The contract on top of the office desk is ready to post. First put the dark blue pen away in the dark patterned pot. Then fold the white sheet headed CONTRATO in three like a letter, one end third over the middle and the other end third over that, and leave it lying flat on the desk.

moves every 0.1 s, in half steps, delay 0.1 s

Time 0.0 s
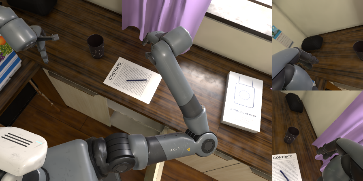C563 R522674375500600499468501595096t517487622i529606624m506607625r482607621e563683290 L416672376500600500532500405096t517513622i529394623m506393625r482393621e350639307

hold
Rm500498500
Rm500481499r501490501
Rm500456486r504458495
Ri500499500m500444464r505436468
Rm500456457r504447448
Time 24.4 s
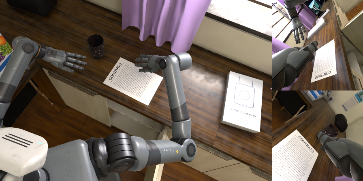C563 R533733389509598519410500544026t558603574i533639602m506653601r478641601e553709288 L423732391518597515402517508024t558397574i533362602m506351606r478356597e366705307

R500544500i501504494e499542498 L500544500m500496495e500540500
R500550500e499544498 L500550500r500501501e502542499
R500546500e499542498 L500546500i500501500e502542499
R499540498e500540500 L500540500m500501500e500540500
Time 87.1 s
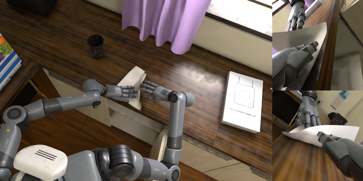C563 R538779372479597515421474556028t558603574i533643597m506653602r478644597e547759271 L485788375512598514402514487028t558397574i533357596m506347601r478356597e384720320

Li500502501
hold
R507506489497500499500
R515514465496500495500 Lm500515513
R520522447496500493500
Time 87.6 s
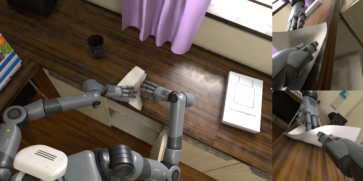C563 R538780371480597515421475556028t558603574i533643597m506653602r478644597e547759270 L485788375512598514402514487028t558397574i533358596m506347602r478356597e384720320

R517526439494500494500
R507524440494500494500 Li500501502
R495520442496500495500
R485512457497500497500
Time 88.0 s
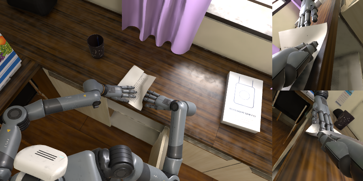C563 R541785356485598511420482557028t558603574i533643597m506653602r478644597e544758256 L485788375512598514402514487028t558397574i533358596m506347601r478356597e385720321

R478502478
R474494498
R476486510501498504500 Lm500515514
R479482518504498507500
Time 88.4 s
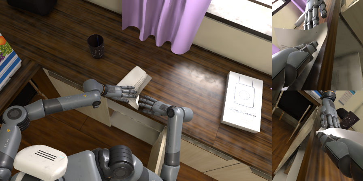C563 R536784352486598510420482557028t558603574i533643597m506653602r478644597e542758253 L485788375512598514402514487028t558397574i533357596m506347601r478356597e385720321

R482482521505500509500
R482482527505500509500
R483484537504500507500
R486490532504500505500
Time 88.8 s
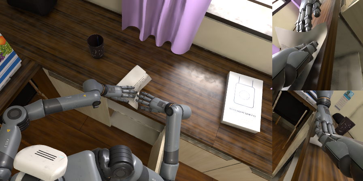C563 R532780357480597514421475556028t558603574i533643597m506653602r478644597e542760257 L485788375512598514402514487028t558397574i533357596m506347601r478356597e385720320

R493498517 Lm500514514
hold
hold
hold
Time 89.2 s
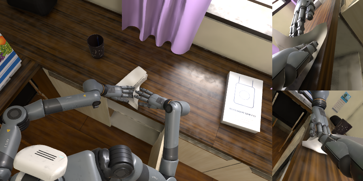C563 R530779360478596516421473556028t558603574i533643597m506653602r478644597e543761259 L485788375512598514402514487028t558397574i533357596m506347602r478356597e384720320

Rm500501499
hold
hold
hold
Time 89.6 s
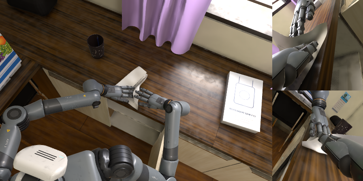C563 R530779360478596516421473556029t558603574i533643597m506653601r478644597e543761259 L485788375512598514402514487028t558397574i533357596m506347602r478356597e384720320

R516506503
R532512506497500499500m500500499 L496516501
R534516514 L499506503
R529518522499500498500m500499500 L499494503
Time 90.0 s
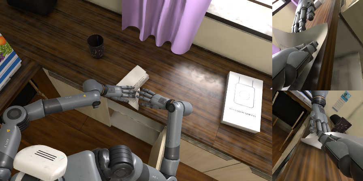C563 R536781361479597515421474556028t558603574i533643597m506653601r478644597e544760261 L485787375512598514402513487027t558397574i533358597m506348603r478356597e385719321

R524516526 L494480508498500513500i500499500
R518510528 L487468513498502513500i500499499
R510506518 L477458520498504511500m500506505
L470454529497504510500
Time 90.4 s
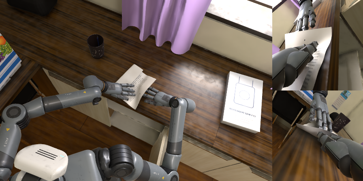C563 R540783366479597515421474556028t558603574i533643597m506652601r478644597e545760265 L483782377506599513401508488022t558397574i533358597m506360614r478356597e385716321

L457460542498506507500m500492493
L447474554499506504500m500490491
L441490556499506504500m500491492
L445500549499504504500m500493493
